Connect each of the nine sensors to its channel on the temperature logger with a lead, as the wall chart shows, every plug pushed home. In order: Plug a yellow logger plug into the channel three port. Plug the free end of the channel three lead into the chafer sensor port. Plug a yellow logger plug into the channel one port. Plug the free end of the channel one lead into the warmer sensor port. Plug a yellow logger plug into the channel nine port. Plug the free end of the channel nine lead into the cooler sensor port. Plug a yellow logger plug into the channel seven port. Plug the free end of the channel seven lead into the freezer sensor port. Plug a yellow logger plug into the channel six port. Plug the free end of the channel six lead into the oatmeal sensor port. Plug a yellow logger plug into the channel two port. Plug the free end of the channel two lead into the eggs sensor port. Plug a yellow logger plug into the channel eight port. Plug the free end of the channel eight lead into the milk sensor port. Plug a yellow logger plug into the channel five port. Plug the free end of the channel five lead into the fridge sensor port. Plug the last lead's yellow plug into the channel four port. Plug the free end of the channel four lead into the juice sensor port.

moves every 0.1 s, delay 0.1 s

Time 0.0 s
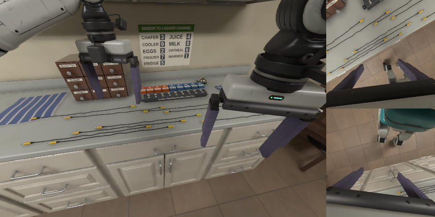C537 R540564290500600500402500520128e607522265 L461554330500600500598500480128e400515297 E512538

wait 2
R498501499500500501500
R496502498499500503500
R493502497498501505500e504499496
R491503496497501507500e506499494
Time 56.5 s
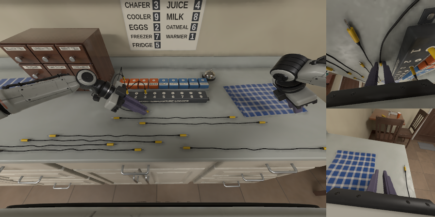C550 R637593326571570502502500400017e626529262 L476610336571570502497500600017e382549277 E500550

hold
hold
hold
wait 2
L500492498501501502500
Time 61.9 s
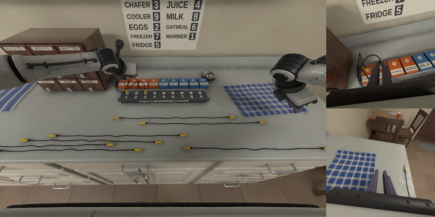C550 R637592326571570502502500400017e626529262 L455595389506571571600500492009e397532291 E500550

L500504500
L500505499
L500505499
L500505500
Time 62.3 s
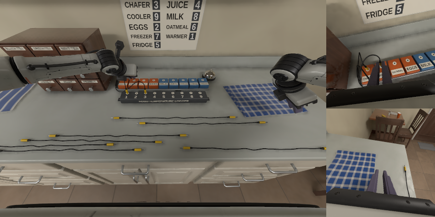C550 R637592326571570502502500400017e626529262 L455597389506571571600500492009e397533291 E500550

hold
hold
hold
L500506500
L500510500
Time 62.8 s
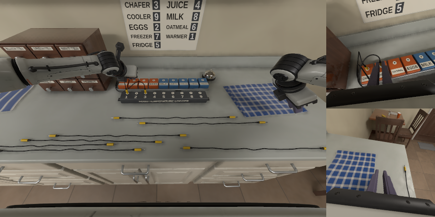C550 R637592326571570502502500400017e626529262 L455598389506570571600500492009e397534291 E500550

L500513500
L500514499
hold
L500512499
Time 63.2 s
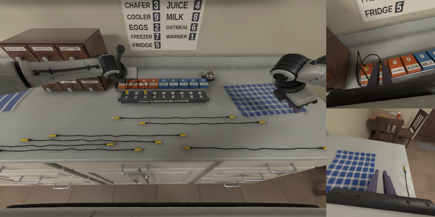C550 R637592326571570502502501400017e626529262 L455600389506569572600500492009e397536291 E500550

hold
hold
hold
L500505499498500501514
L500502499498500501508
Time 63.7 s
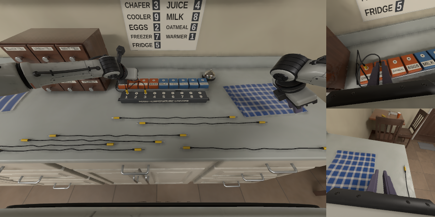C550 R637592326571570502502500400017e626529262 L455600389506569572600500492009e398536291 E500550

L500502499498500500500
L500500498
L500493494
L499487487
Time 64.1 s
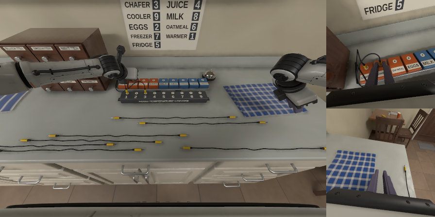C550 R637592326571570502502500400017e626529261 L455599387506571571600500492017e397535290 E500550

L498480480e488486492
L497474475
L497469470499501501500
L498466466497502502500
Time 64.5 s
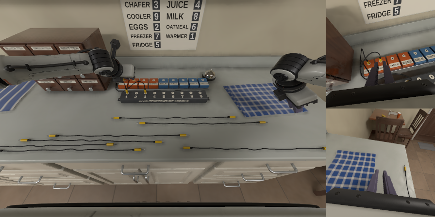C550 R637592326571570502502500400017e626529261 L454586375506571570600501491017e390528285 E500550

L497467466494505506500
L494471467491508510500
L489477469489510512500e492477488
L482484470488511512500e492480487
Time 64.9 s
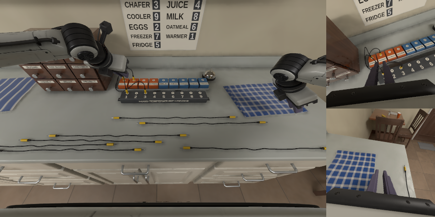C550 R637592326571570502502500400017e626529262 L451576362504579562597511480017e385519280 E500550

L475491471488511512500e489487485
L470496473488511512500e488493485
L467501476488510512500e489497487
L466504478488510512500e490498488
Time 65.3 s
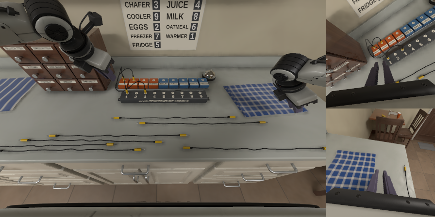C550 R637592326571570502502500400017e626529262 L437573349497589546588524459017e380516273 E500550

L466506479488511512500e491499489
R498500500 L467505479489510511500e492499489
R490502500 L467505478489510511500e493499490
R479503501 L466506478489510512500
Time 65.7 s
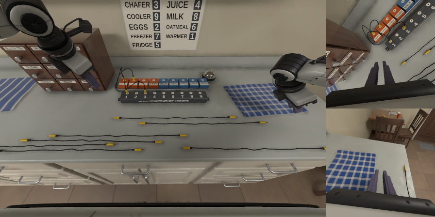C550 R635593326571570502502500400017e625529262 L424575341489594533577529443017e376515268 E500550

R467505501 L466505479489510512500
R457506502 L467504479489510512500
R451506502 L467504479489510512500
R449507502e474492531 L468504478489510512500
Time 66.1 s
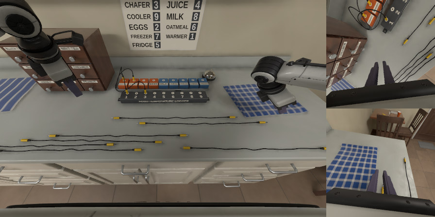C550 R614596327571570502502500400017e619530272 L407578330474595519559531425017e373517264 E500550

R447507502e468483533 L467504479489510512500
R448506502500501501500e462481533 L466504480489511512500
R448507502e461488530 L466505479489510512500
R449506502e460492527 L466505479489510512500
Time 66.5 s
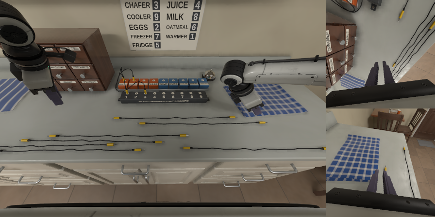C550 R594598327571570501501501400017e603523286 L394579322462592510543527414017e370518259 E500550

R454506501e462496523 L467504479489510512500
R459505501e463496519 L467505478489510511500
R465506501e468495514 L468506478489510511500
R470504502500501500500e472498511 L467507479490511512500
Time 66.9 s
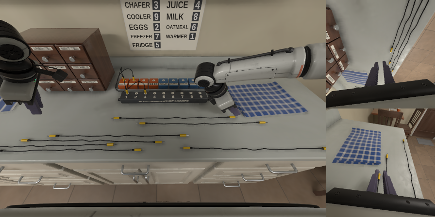C550 R574601328571570501501501400017e587521295 L378582312446584502522517404017e367521253 E500550

R477503501 L467510481490511512500
R483503500 L468513483489510512500
R491502501 L473516486490508511500
L479517489492507509500
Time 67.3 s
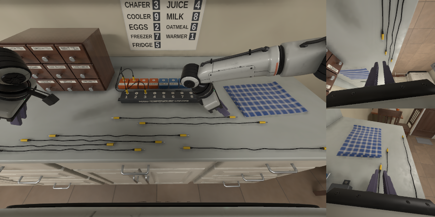C550 R568602328571570500500500400017e580522297 L366587305434575499507505400017e364525248 E500550

L486515494495506506500
L492512498497503503500
L497507499499501501500
L500503500
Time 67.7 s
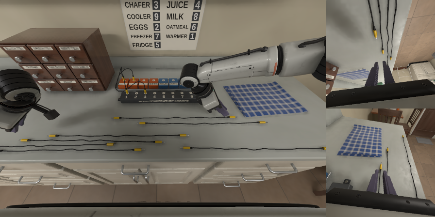C550 R568602328571570500500500400017e580522297 L362592304429571499501500400017e364527247 E500550

L500501500500500500500
L500500500
R502501500
R510504500500499501500
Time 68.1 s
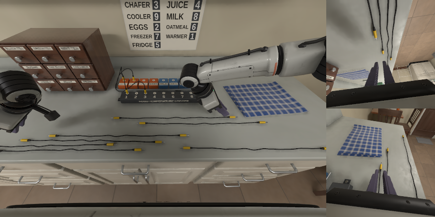C550 R568602328571570500500500400017e580522297 L362593304429571499501500400017e364527247 E500550

R519509500
R524512501500499500500
R522514500
R514514499
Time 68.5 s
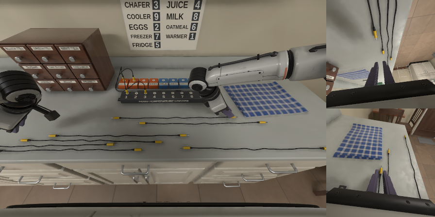C550 R577607329571571501502500400017e587524295 L362593304429571499501500400017e363527247 E500550

R507513500
R503508500
hold
hold
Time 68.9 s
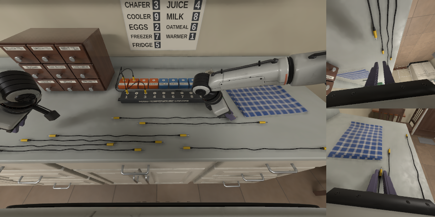C550 R579610329571570501502500400017e588526295 L362593304429571499501500400017e364527247 E500550

R500502500500500500483
hold
hold
hold
R501502500
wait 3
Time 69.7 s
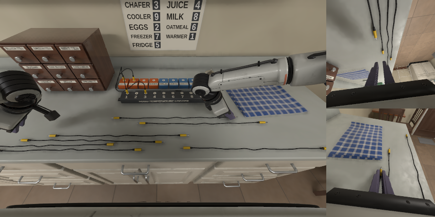C550 R579610329571570501502500400009e588526295 L362593304429571499501500400017e364527247 E500550

R500491501501501502500
R499481501503503504500e509486494
R498476503507507508500e513482491
R496477505509510510500
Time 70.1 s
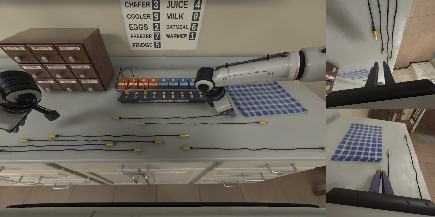C550 R578603329566575502496506400009e592521293 L362593304429571499501500400017e364527247 E500550

R494478508510511512500
R492479510510510512500
R491481510510510511500
R490483511510511511500
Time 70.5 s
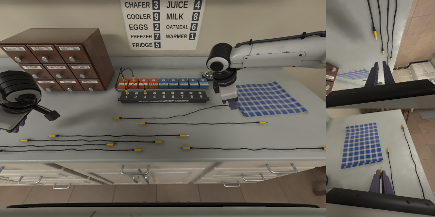C550 R575594333552585505478519404009e598517288 L362593304429571499501500400017e364527247 E500550

R489484513511511512500
R488486513511511512500
R488487513510510512500
R487488514510510512500
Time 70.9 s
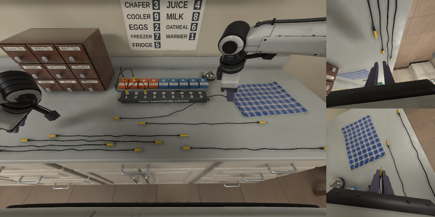C550 R570588339538592512459528413009e603515285 L362593304429571499501500400017e364527247 E500550

R487490514511511512500
R487491514511511511500
R487492513510510511500e506497494
R487493513510510512500
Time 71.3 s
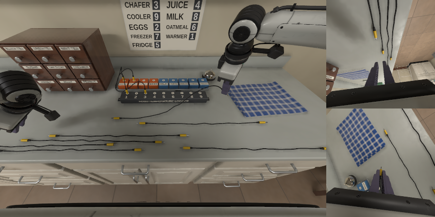C550 R564584345524595522440532427009e605514282 L362593304429571499501500400017e364527247 E500550

R486493513511510512500
R487494513511511512500
R487494513510511512500
R487495513510510512500
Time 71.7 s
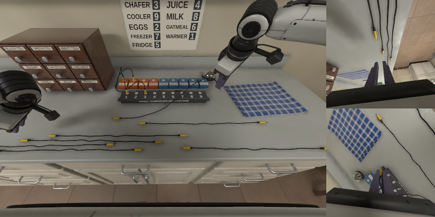C550 R557580351510593535422529445009e608516280 L362593304429571499501500400017e364527247 E500550

R488495513511510512500
R488496511511510512500
R487498511511510512500
R487501512511510512500
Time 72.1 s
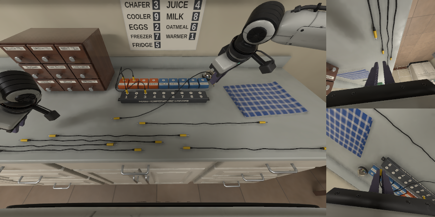C550 R553579356501588548411523461009e612518278 L362593304429571499501500400017e364527247 E500550

R488506511510511512500
R489510510510511512500
R491514508511510511500
R494517505511510511500
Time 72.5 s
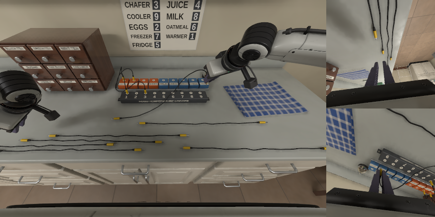C550 R548583360496579562403511479009e613524277 L362593304429571499501500400017e364527247 E500550

R497520503509509511500e506516496
R498521501507508509500e505515497
R499519500504505505500e501512500
R500515500 Le501495501
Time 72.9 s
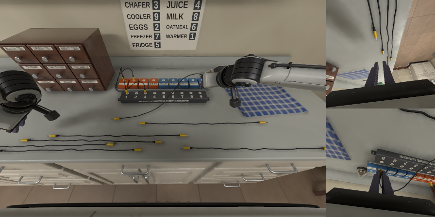C550 R547592361494571570400500491009e615530276 L362592304429571499501500400017e363527247 E500550

R500509500
R500505500
R500502500
R500501500
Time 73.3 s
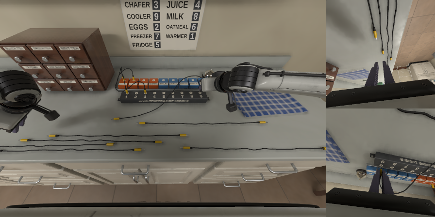C550 R547594361494571570400500491009e615531277 L362592304429571499501500400017e364526247 E500550

hold
hold
hold
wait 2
R500502501
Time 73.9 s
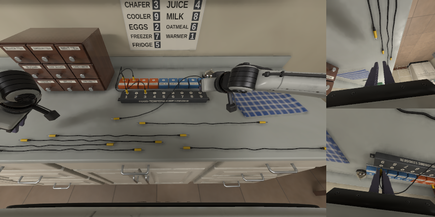C550 R547595361494571570400500491009e615531277 L362592304429571499501500400017e364526247 E500550

R501503502
R501504502
R500505501
R500505500
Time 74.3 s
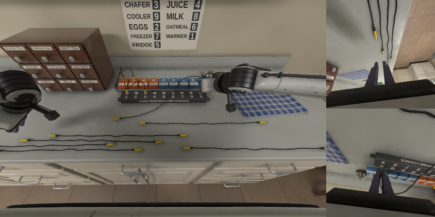C550 R547596362494571570400500491009e615532277 L362592304429571499501500400017e364526247 E500550

R500505500
hold
R500502500500500500500
hold
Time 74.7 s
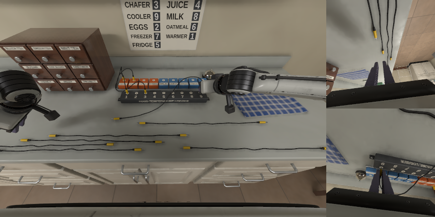C550 R547597362493570571400500491009e615533277 L362592304429571499501500400017e364526248 E500550

hold
R500506500
R500510500
R500512500
R500513499
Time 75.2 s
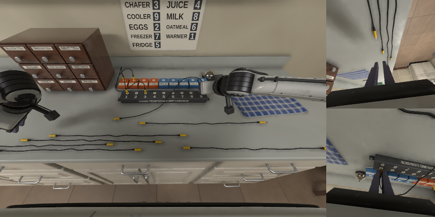C550 R547599362493569572400500491009e615534277 L362592304429571499501500400017e364526248 E500550

R500513499
hold
hold
hold
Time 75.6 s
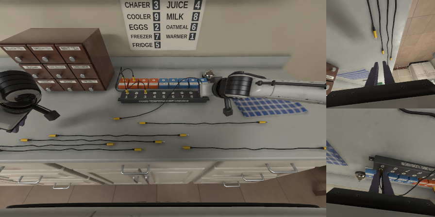C550 R547600363494569572400500491009e615535278 L362593304429571499501500400017e364526248 E500550

hold
R500505499498500500514
R501502499498500500509
R501501499
R500498499
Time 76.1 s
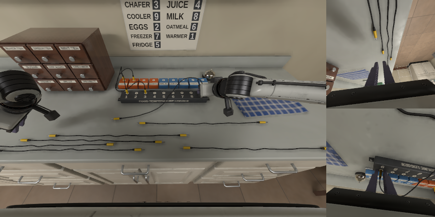C550 R547600362494570571400500491019e615535277 L362592304429571499501500400017e364526247 E500550

R500492494
R501487487
R502481480
R501476474e509487488
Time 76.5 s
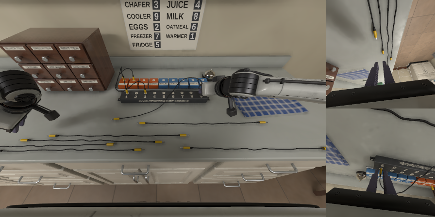C550 R547595356493570571400500491018e617533274 L362592304429571499501500400017e364526247 E500550

R495470469499501501500
R489470467497502502500
R481479473493505505500
R476490482489509508500
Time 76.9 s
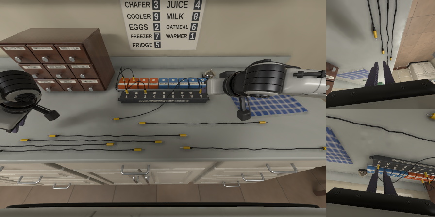C550 R543583343493573568400495495018e618527273 L362592304429571499501500400017e364526248 E500550

R472498489488511509500
R471501493488511510500e476493523
R470503494487511510500e475494522
R470504494488511510500e475496520
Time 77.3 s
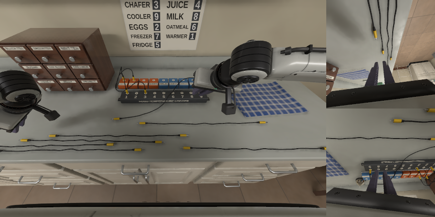C550 R528583339492585552403480516018e608524282 L362593304429571499501500400017e364526248 E500550

R470505494488511510500
R470503496488510510500
R471503496488510510500
R471503496488511510500
